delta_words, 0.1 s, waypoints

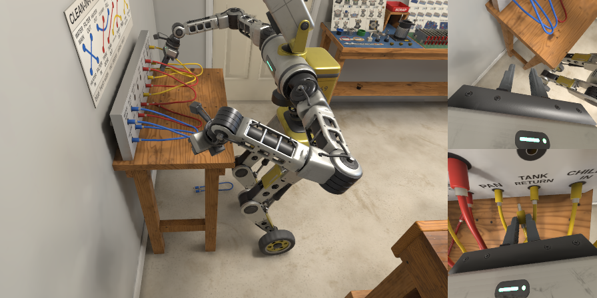R -290 722 1364, -44 88 -18, -26 7 96, 16. L -42 576 611, -32 83 47, 83 0 56, 31. Base. Camera 1590, 3 69 73, 100 -4 0

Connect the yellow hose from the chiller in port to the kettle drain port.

R right 3 up 9 away 5 tipaway 1 cw 1 close 16 L right 0 tipaway 0 B500500500
